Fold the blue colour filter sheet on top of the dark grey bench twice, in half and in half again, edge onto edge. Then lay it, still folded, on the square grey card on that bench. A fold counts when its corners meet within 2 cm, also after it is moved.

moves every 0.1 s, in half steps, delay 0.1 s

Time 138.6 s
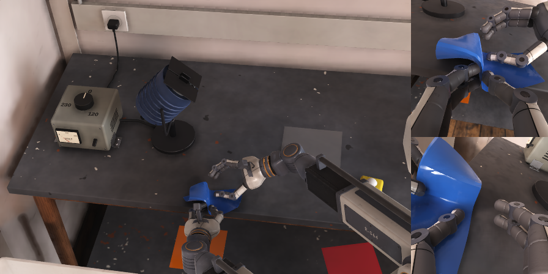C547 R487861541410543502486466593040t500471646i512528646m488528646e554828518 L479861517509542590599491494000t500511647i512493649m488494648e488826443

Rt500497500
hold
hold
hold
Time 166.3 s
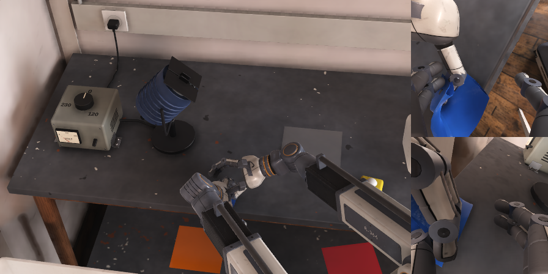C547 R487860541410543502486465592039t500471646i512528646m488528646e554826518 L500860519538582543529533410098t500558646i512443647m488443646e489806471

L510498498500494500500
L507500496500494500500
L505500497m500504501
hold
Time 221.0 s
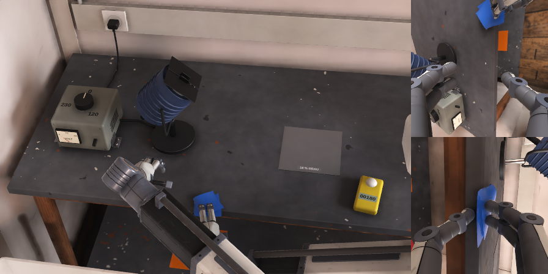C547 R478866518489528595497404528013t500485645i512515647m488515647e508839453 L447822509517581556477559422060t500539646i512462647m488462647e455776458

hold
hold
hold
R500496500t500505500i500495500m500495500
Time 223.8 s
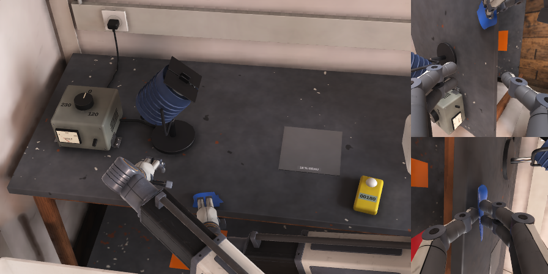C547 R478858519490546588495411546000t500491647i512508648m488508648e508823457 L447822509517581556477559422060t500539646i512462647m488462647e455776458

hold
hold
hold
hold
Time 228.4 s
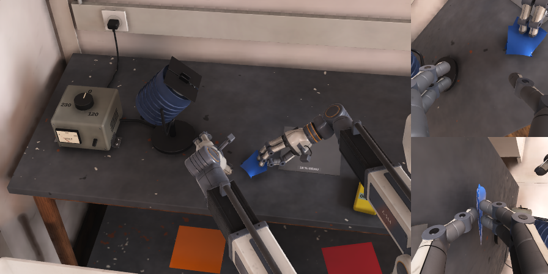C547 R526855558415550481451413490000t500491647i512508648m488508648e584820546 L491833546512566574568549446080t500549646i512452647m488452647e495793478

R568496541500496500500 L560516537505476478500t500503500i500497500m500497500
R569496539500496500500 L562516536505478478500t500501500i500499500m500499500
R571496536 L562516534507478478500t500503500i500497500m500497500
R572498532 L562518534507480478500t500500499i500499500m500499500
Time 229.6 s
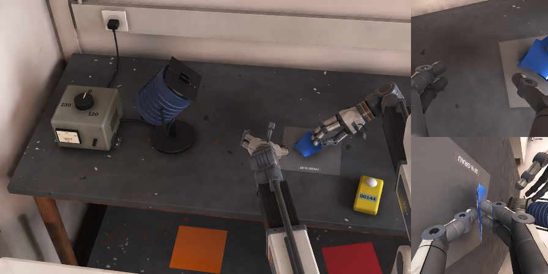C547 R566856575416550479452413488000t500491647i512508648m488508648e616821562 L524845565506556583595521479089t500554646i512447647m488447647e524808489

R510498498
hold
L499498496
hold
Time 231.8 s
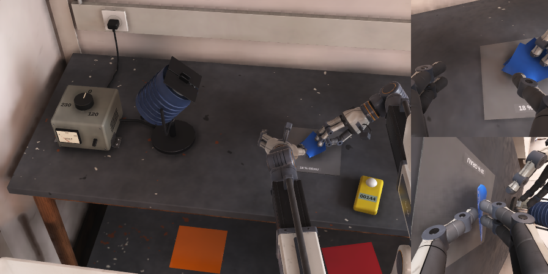C547 R568857575417552479450415487000t500491647i512508648m488508648e616821562 L537849567510556582595520474089t500554646i512447647m488447647e533811492

R502500500 L533518502502506500500
R500500498501500498500 L523524503
L513526501500502500500
R500496498 L506524499
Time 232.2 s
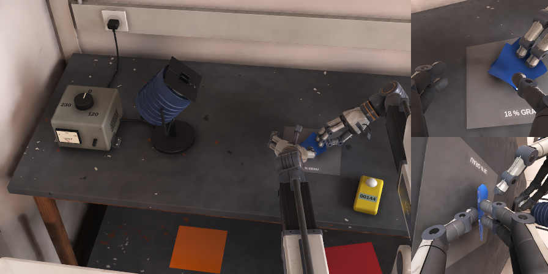C547 R568858575418554479448416487000t500491647i512508648m488508648e616820562 L543854568513556582594520472089t500554646i512447647m488447647e537815493

L501522498
L501518498
L500512498
L500508498
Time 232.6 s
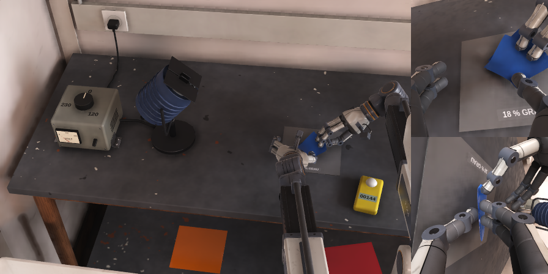C547 R568858575418554479448416487000t500491647i512508648m488508648e616820562 L544859568513556582594520471089t500554646i512447647m488447647e537819493

L500504498
hold
hold
hold
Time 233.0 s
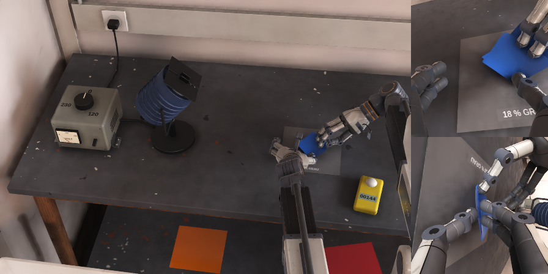C547 R568858575418554480448416487000t500491647i512508648m488508648e616820562 L544860568513556582594520471089t500554646i512447647m488447647e537820493

hold
Rt500510496i500491497m500491497
Rt500513495i500489496m500489496
R497494497500500498500t500509496i500492497m500492497
R497492497t500504498i500498498m500497498
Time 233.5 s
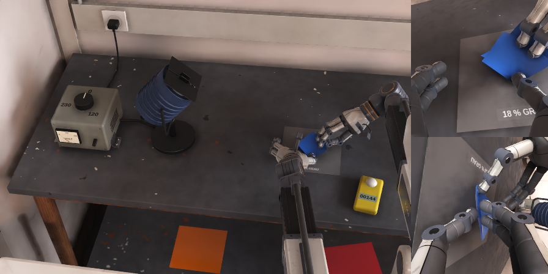C547 R568858575419554479447416487000t500490647i512507648m488508648e615820562 L544860568513556582594520471089t500554646i512447647m488447647e537820493

R497492497501500496500t500495498i500506498m500505498 L500496498
R498492499t500500499i500502499m500501499
R500492498503500495500t500492499i500509499m500509499
R501494498502500493500t500496500i500504500m500505500
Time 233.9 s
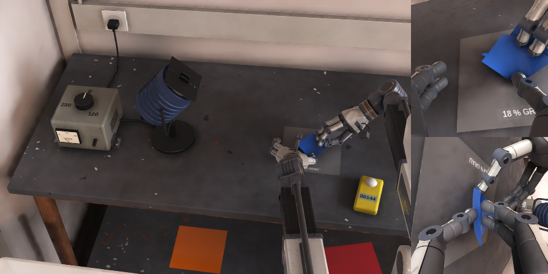C547 R567857575420556480445417486004t500489645i512510647m488510646e614818562 L544860568513556582594520471089t500554646i512447647m488447647e537820494

R508494498502500491500t500492500i500508500m500508500
R513494501502500491500t500496500i500504500m500504500
R519496503502502491500t500495500i500506500m500505500
R521496503502502493500t500496500m500504500
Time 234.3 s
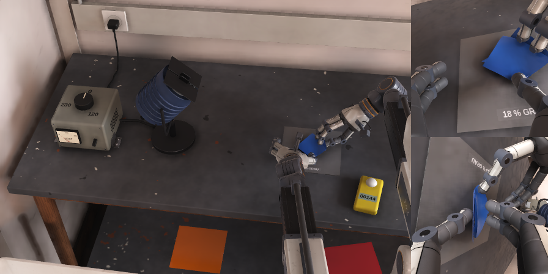C547 R569856575423561481441421485019t500481645i512517647m488517646e615815562 L544860569513556582594520471089t500554646i512447647m488447647e537820494

R523494503501502496500t500496500i500504500m500504500
R521492503501502498500t500497500i500503500m500503500
R519492503501502498500
R515494502501502498500
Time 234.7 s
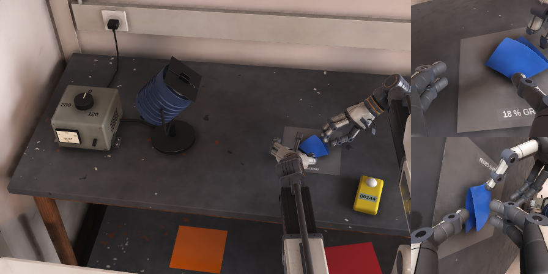C547 R574856577425564483438423486028t500477645i512522647m488522646e618813562 L544860569513556582594520471089t500554646i512447647m488447647e537820493

R513494501
R508494500500502500500
hold
hold
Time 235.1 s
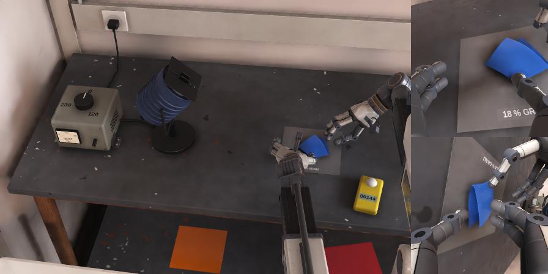C547 R576855577425564484437423486029t500476645i512522647m488522646e620813562 L544860569513556582594520471089t500554646i512447647m488447647e537820494

hold
L500494498
L500490498
L500484498
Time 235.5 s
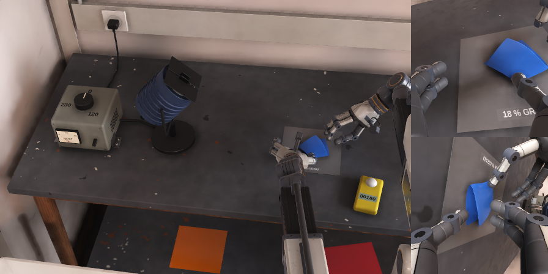C547 R576855577425564484437423486029t500476645i512522647m488522646e619813562 L544859569513556582594520471089t500554646i512447647m488447647e537819494

L498480499
L494474499500502500500
L490470500
L483472506500504500500
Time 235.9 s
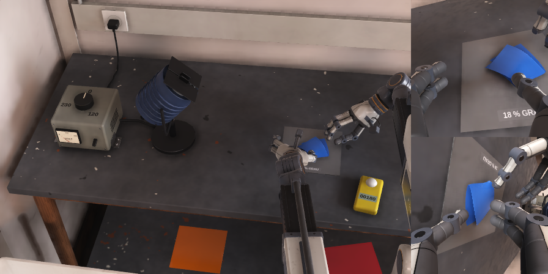C547 R576855577425564484437423486029t500476645i512522647m488522646e619813562 L543855569514556582593520470089t500554646i512447647m488447647e536815494

L476476510500506500500
L469482516500508500500
L467488516500510500500
L467496518500510500500
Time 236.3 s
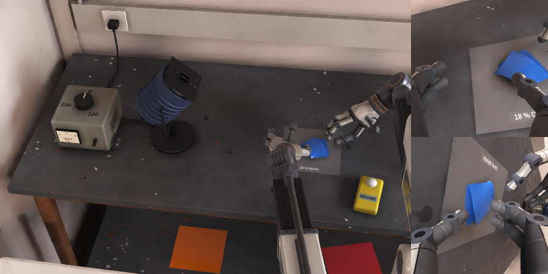C547 R576855577425564484437423486029t500476645i512522647m488522646e619813562 L538852572517556581592520466089t500554646i512447647m488447647e529813498

L470498520502510500500
L472500519502508500500
L477500516500506500500
L484502510500506500500
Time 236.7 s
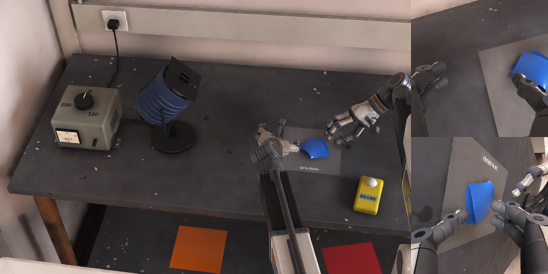C547 R576855577425564484437423486029t500476645i512522647m488522646e619813562 L533852576523556580590520460089t500554646i512447647m488447647e522813503

L491500506
hold
hold
hold
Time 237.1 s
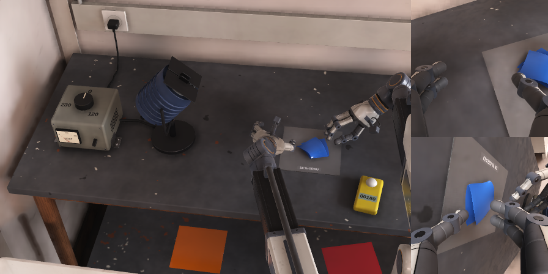C547 R576855577425564484437423486029t500476645i512522647m488522646e619813562 L531852577524556579589520458089t500554646i512447647m488447647e520814504

R498496500501498498500 L500498500t500501500
R493496506501498494500 L503498503500502500500t500502500i500498500m500498500
R488494509501496489500t500504499i500496499m500497499 L508500506502506500500
R482492513504496484500t500503500i500497500m500497500 L511502510503508497500t500502500i500498500m500498500
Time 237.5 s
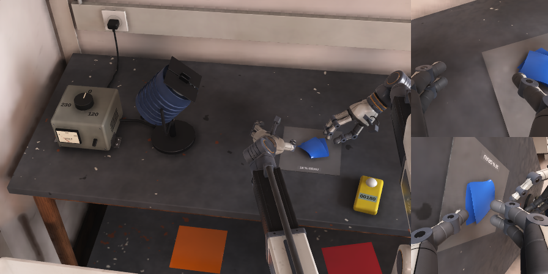C547 R575855579428567483435426485028t500477645i512522646m488522646e617811563 L532853578526556579588520457092t500555646i512446647m488446647e520814505

R481494513506494482500t500504499i500497499 L511502512503508497500
R479496514505494480500t500509497i500493498m500493498 L509502512503506497500t500502500i500498500m500498500
R480498511505494480500t500500501i500500501m500501500 L511504510505506497500
R480500509505494480500t500504499i500496499m500497499 L511506510505506497500t500502500i500497500m500497500
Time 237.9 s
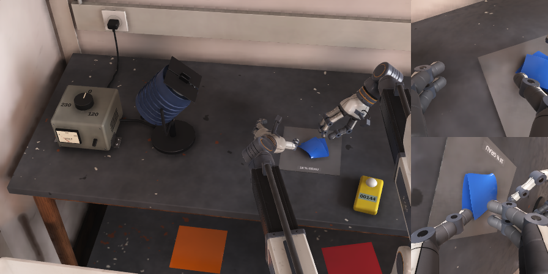C547 R572855582438577483426436480016t500484644i512517645m488517645e609806567 L534854581531553579586520453095t500557646i512445647m488444647e519817508

R481504507506494482500t500499501i500500501m500500501 L508506508503508497500m500498500
R481508505506494482500t500502500i500498500 L508508506503506497500t500502500
R486510503506496484500t500507498i500494499m500495499 L505510505503506497500
R490510502505498488500t500499500i500501500m500501500 L505510503
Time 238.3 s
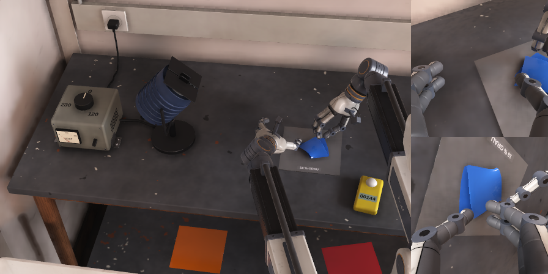C547 R568857584449584484420446474013t500485644i512515646m488516646e600804568 L536856583535550579584519450099t500559646i512443647m488443647e519820510

R496508499502498493500t500506498i500495498m500495498 L502506501
R495504497501498496500t500497502i500501501m500500501 L502502500500502500500
Rt500502500i500497500m500498500
R500498498t500509497i500493498m500493498
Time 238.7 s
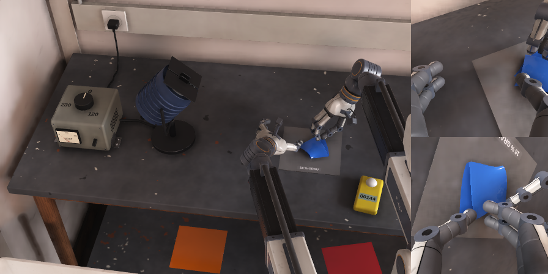C547 R567859584452587484418450473010t500486644i512513646m488514646e598805568 L536858584537550578584519449099t500559646i512443647m488443647e518822511

Rt500500501i500501500m500501500
Rt500495502i500504501m500502501
Ri500505502m500504502
hold
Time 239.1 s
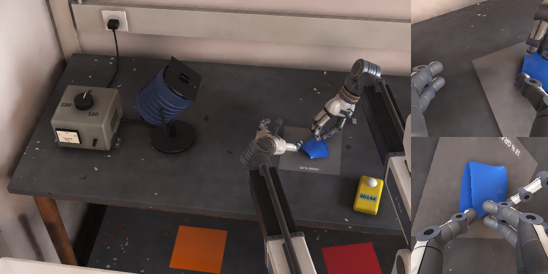C547 R567859584452586484418450473011t500486645i512514646m488514646e598805568 L536858584537550578584519449099t500559646i512443647m488443647e518822511

R501496498 L500498498
R503498497 L500500498
R505500497 L498502500
R505504497 L498504500
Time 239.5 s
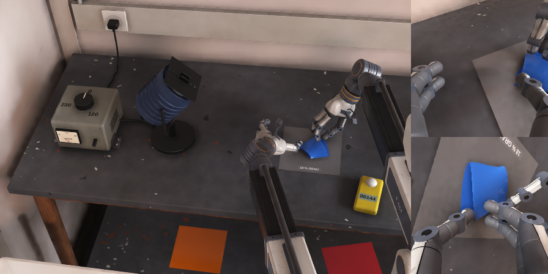C547 R568859584452586484418450473013t500484645i512515646m488515646e598805568 L536858584537550578584519449099t500559646i512443647m488443647e518822511

R503504497 L498506500
R503504497 L500506498
R501502498 L500504498
R501502498 L501502498
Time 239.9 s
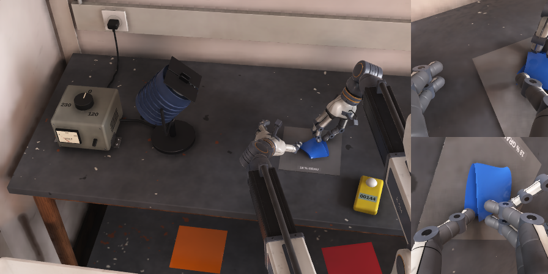C547 R569861584452586484418450473011t500486645i512515646m488515646e599806568 L536860584537550578584519449099t500559646i512443647m488443647e518824512

R500502498t500498501
hold
Rt500496502 L500498498
hold
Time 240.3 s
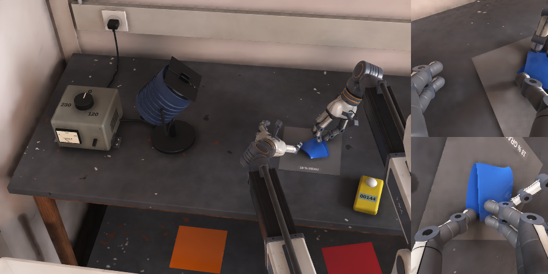C547 R569861584452587484418450473010t500487644i512515646m488515646e599806568 L536861584537550578584519449099t500559646i512443647m488443647e518824512

Rt500495502
Rt500494502
hold
Rt500493502 L500498498
R499498496 L500498500
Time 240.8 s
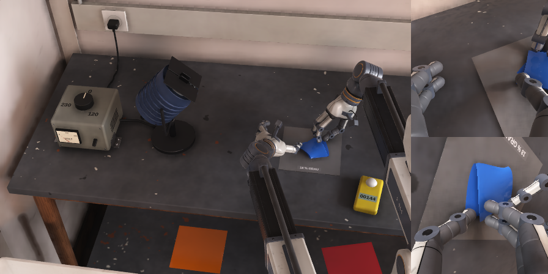C547 R569861584452587484418450473011t500486645i512515646m488515646e599806568 L536861584537550578584519449099t500559646i512443647m488443647e518824512

Rt500493503 L502498501
Rt500493503 L503498503
R500500498t500493503 L503498505
L503498505
